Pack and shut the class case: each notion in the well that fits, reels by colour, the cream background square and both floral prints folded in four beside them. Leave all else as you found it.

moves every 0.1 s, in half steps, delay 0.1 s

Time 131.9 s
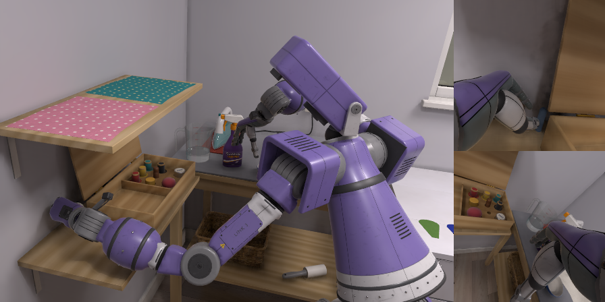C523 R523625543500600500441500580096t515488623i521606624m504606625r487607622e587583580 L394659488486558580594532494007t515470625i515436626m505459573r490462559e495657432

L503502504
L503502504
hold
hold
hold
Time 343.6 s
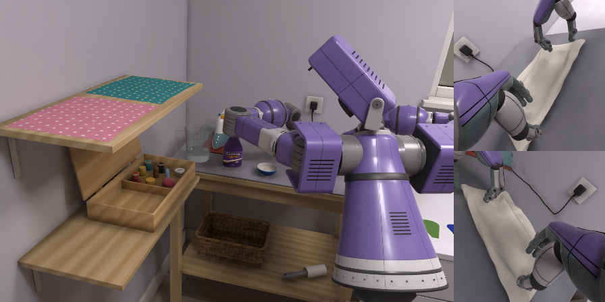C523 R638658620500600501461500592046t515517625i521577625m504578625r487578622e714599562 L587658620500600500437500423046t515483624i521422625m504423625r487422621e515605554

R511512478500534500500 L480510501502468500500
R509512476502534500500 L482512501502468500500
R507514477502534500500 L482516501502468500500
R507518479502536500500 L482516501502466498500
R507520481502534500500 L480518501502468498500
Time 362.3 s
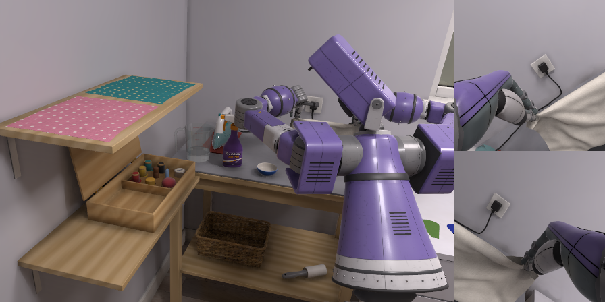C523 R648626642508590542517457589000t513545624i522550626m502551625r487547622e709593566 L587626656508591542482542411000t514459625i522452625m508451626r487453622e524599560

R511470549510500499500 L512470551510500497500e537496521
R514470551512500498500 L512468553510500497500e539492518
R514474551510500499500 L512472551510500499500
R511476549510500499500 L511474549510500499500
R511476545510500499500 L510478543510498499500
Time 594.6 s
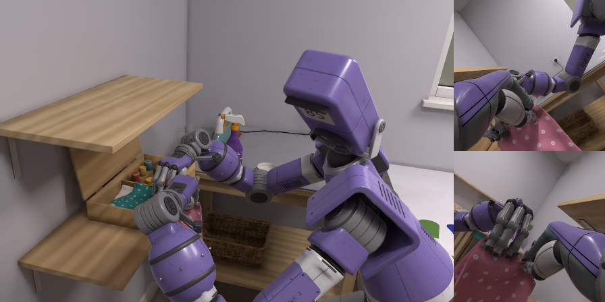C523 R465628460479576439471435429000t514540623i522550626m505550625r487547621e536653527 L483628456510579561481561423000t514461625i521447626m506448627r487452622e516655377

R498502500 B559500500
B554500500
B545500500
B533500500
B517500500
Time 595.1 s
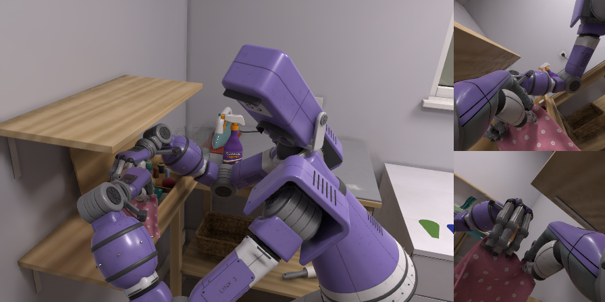C523 R437629468479576439470436430000t514540623i522550626m505550625r487547621e508653534 L454629463510579561482561423000t514461625i521447626m506448627r487452622e487655384

hold
hold
hold
hold
hold
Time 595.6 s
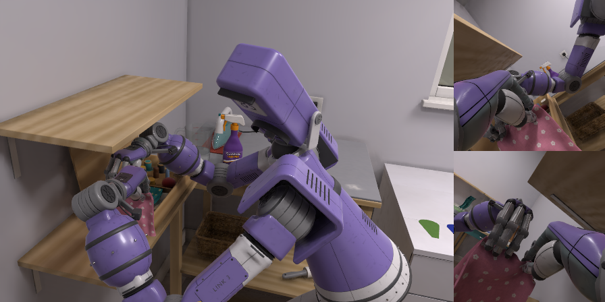C523 R436628468479576439471435430000t514540623i522550626m505550625r487547621e504653535 L453628463510579561481561423000t514461625i521447626m506448627r487452622e483655385

hold
hold
hold
hold
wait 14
R494500503 L494500503
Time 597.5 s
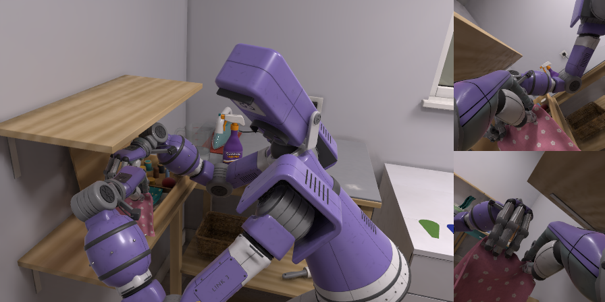C523 R435628468479576439471435430000t514540623i522550626m505550625r487547621e503653535 L453628463510579561481561423000t514461625i521447626m506448627r487452622e483655385

R489498506 L489500506
R483498511 L483500511
R478500515 L480498513
R473500520e489480510 L474498518
R469502523e490478512 L471500521
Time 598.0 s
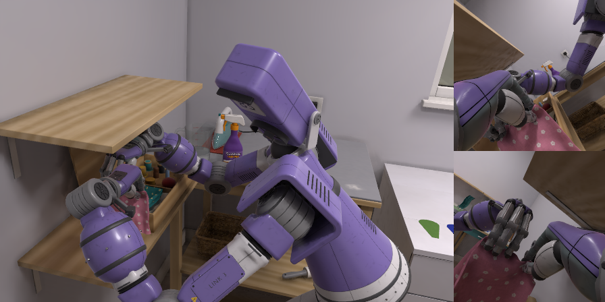C523 R431628471479576439471435430000t514540623i522550626m505550625r487547621e502651535 L449628466510579561481561423000t514461625i521447626m506448627r487452622e481654387

R472502526 L472500526
R476502528 L476500528
R478500531 L478500531
R481500533 L481500533
R485502535 L485504535502500500500
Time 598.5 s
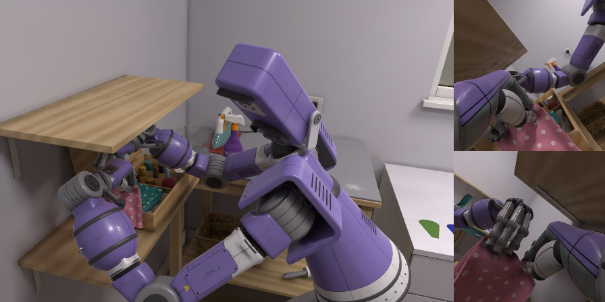C523 R424628478479576439471435430000t514540623i522550626m505550625r487547621e500646537 L442628473511579561481561423000t514461625i521447626m506448627r487452622e476651394

R489506536502502500500 L489506536502502500500
R493508535 L495510535
R495510537500502500500 L497510535
R499512536500502500500 L501512536
R503514536 L503514534498502500500
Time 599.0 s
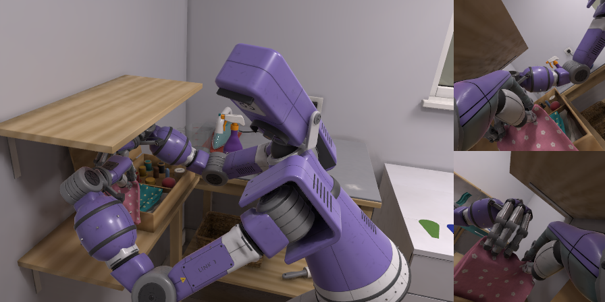C523 R422630488478576439470436430000t514540623i522550626m505550625r487547621e500645540 L440630483511578561480562424000t514461625i521447626m506448627r487452622e474651401

R505514536502502500500 L505516534496502503500
R505516536 L507518533492502503500
R507520533504502497500 L509518533490500503500
R507522531506500497500 L507520533488500504500
R507522531506500497500 L507520533486500504500
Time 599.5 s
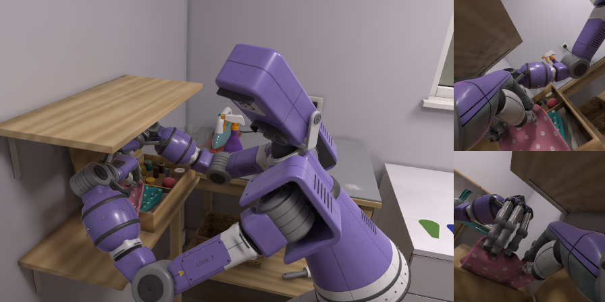C523 R424635497478578441468438429000t514540623i522550626m505550625r487547621e503646544 L441635492510582556478557421000t514461625i521447626m506448627r487452622e473651406

R505522532506502497500 L509518531486500504500
R507522531508502497500 L511518533486502504500
R506520529508500497500 L509518531486502504500i498522489
R504520530508502497500 L507520531486500502500
R507520531510502497500 L509520533486500504500
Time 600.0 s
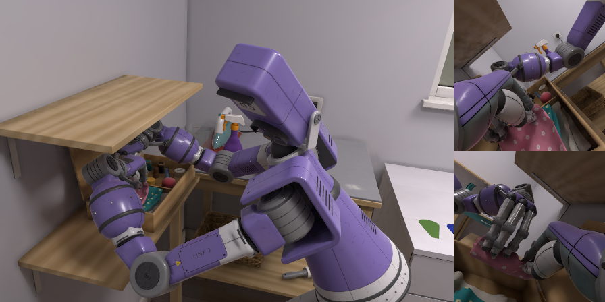C523 R425641505480582446466443425000t514540623i522550626m505550625r487547621e506646548 L443641500508589545475545414000t514461625i522447626m506448627r487452622e471648412

R507520531509502495500 L509520533486502504500
R507520531509502495500 L509522531486502504500
R507520531511504494500 L509522531486500504500
R508520529511504494500 L509520531486500504500
R508520529511502494500 L509520533486502504500
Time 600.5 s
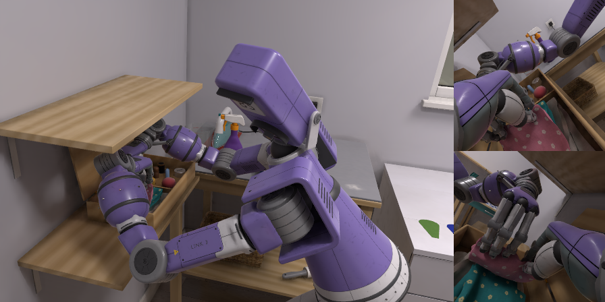C523 R427646514482587455461452422000t514540623i522550626m505550625r487547621e509645552 L445647508505594533473533410000t515461625i522447626m506448627r487451622e470645418

R506520529511502494500 L509520533486502504500
R504518530511502494500 L509518533488502504500
R506516529511502494500 L509516531488502504500
R506514527510502497500 L506514527490502503500
R505512523508500497500 L505512523492500503500
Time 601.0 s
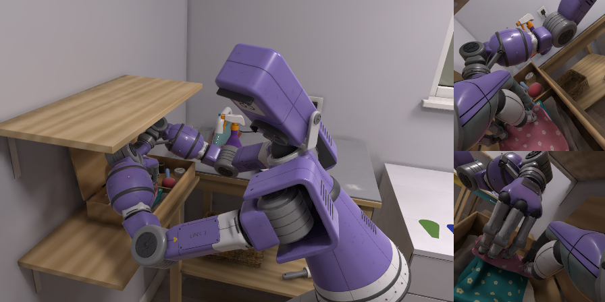C523 R430652522486592464457462418000t514540623i522551626m505550625r487547621e511644555 L447652516502598522470522407000t515461625i522447626m506448627r487451622e469642427

R504508516506500497500 L504510516494500503500
R501504510506500497500 L501506508
L501502504498500500500
hold
hold
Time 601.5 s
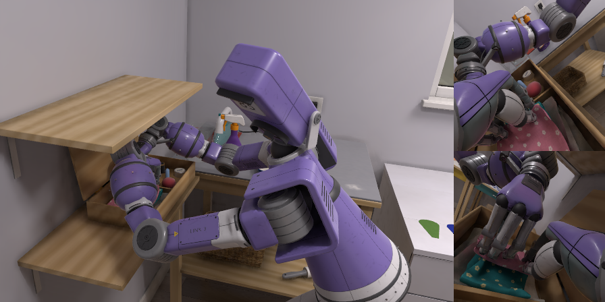C523 R430653525488594468456466417000t514540623i522551626m505550625r487547621e511643557 L448653519501598518470517406000t515461625i522447626m506448628r487451622e469640430

hold
hold
hold
L502502498
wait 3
R501504504 L500504502
R503510506500502500500 L501510506
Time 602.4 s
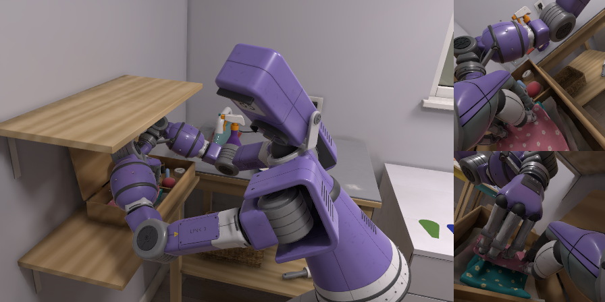C523 R430653525488594468457466417000t514540623i522551626m505550625r487547621e511643557 L448654519501598518470517406000t515461625i522447626m506448628r487451622e469641430

R501512506502502500500 L503512506
R501510506502502500500 L503510506500502500500
R501508504 L501506504
hold
hold
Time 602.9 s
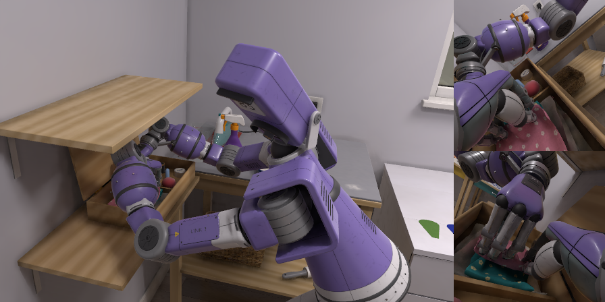C523 R431656527488594469455467417000t514540623i522551626m505550625r487547621e512644557 L448656521501598518469518407000t515461625i522447626m506448628r487451622e470641431

L500500498
hold
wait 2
Rt505530485i497480491m500492496r500502500 Lt505466483i497519491m499514492r501501499
Rt503516493i499492496m499500498r500507501 Lt503481492i498509496m498505495r500495500
Rt501499499i499507500m499508500r499514501 Lt501500498i499496499m498495497r501492500
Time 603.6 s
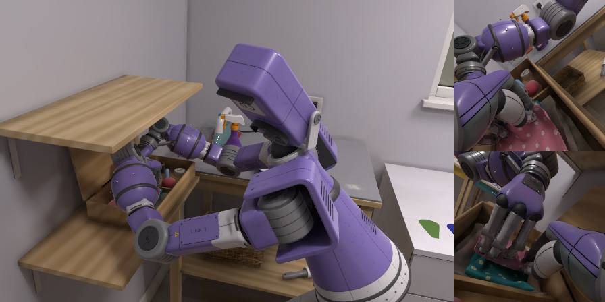C523 R431656527488594469455467417000t514540624i522550626m505550625r487548621e512644557 L448656520501598518469518407000t515461625i522447626m506447628r487451622e470641431

Rt501493501i499511500m499511501r500510500 Lt500507500i499492500m498492498r500489500
Rt501491501i499510498m500511501r500508499 Lt501509501i499492500m500492499r501492499
Ri500509499m500506501 Lt500508501r500494499
Rt500497501i500503500m500501500 Lt500503500i500498500m500498500r500498500
Li500501500m500501500
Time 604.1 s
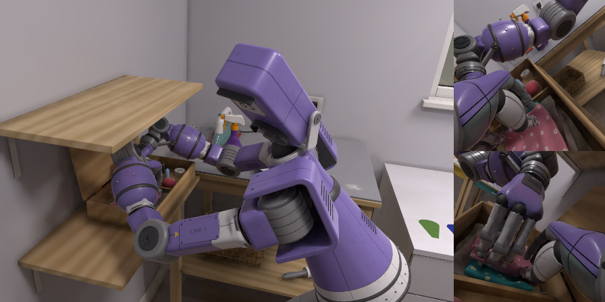C523 R431656527488594469455467417016t515532624i521562625m504562625r487561621e512644557 L448656520501598518469517407015t515468625i521438626m504438625r488439621e470641431

Rt500501500i500499501 Lt500499500
hold
Ri500499500
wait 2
R500496502 L501498504
R503494504 L501496506
R503490508 L501492508
R503488510 L501490510
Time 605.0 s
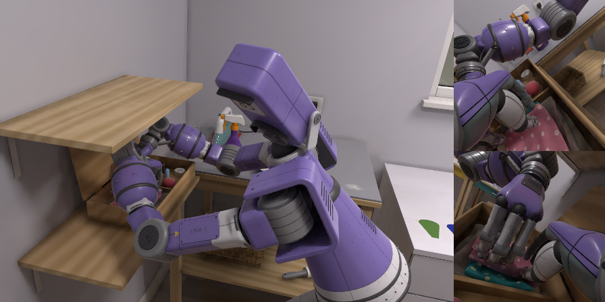C523 R431655527488594469455467417014t515532624i521561625m504561625r487561621e512644557 L448656521501598518469518407013t515468624i521439626m504439625r487438622e469641432

R501484510 L501486510
R501482510500500498500 L501484510
R501480510500502498500 L501480510502502500500
R501480508 L503478508
R501482506 L503482504504502497500
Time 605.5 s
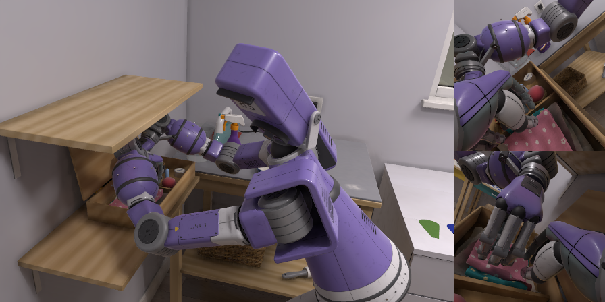C523 R432651530488594469455467417014t515532624i521561625m504561625r487561621e512641559 L449652524502598518469518407013t515468624i521439626m504439625r487438622e469638434

R499486504500502500500 L502486500504502497500
R498492502 L500492498
R498494502 L500494500502500500500
hold
hold
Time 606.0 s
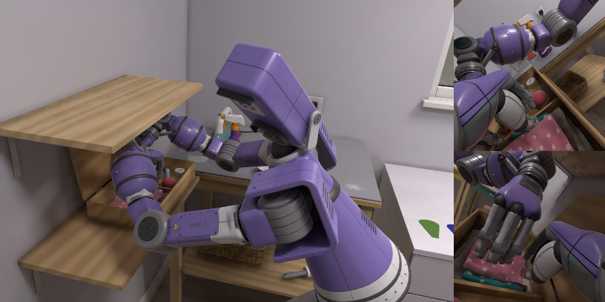C523 R431648531488594469453467418014t515532624i521561625m504561625r487561621e512640559 L449648524503598521468520408013t515468624i521439626m504439625r487438622e469637435

hold
hold
hold
R502500500
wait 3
R501498496 L501496492502498500500t500503500i500497500m500497500r500497500
R501494492500500502500 L503492481502496498500
